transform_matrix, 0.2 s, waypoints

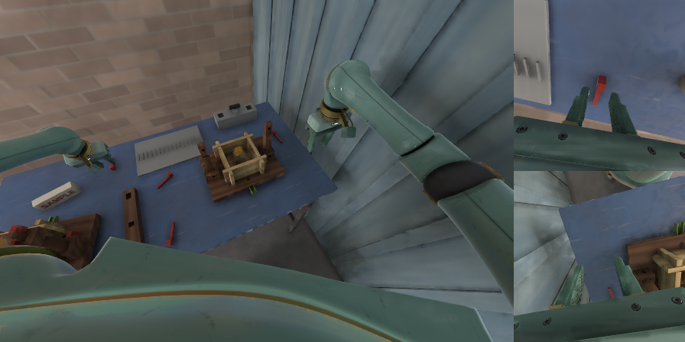R 521 -119 196, 0 0 -100, -57 82 0, 45. L 415 680 53, 26 22 -94, -64 77 0, 31. Base. Camera 118 12 614, 54 9 -84, 17 -99 0
right matrix: -0.825 -0.566 0.000 0.521 -0.566 0.825 0.002 -0.119 -0.001 0.001 -1.000 0.196; gripper: 0.045
left matrix: -0.727 -0.635 0.260 0.415 -0.597 0.772 0.216 0.680 -0.338 0.002 -0.941 0.053; gripper: 0.031
base: 0.000 0.000 0.000

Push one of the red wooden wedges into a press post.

right matrix: -0.826 -0.564 -0.001 0.521 -0.564 0.826 0.003 -0.119 0.000 0.003 -1.000 0.197
left matrix: -0.727 -0.636 0.259 0.413 -0.598 0.772 0.216 0.679 -0.338 0.002 -0.941 0.025
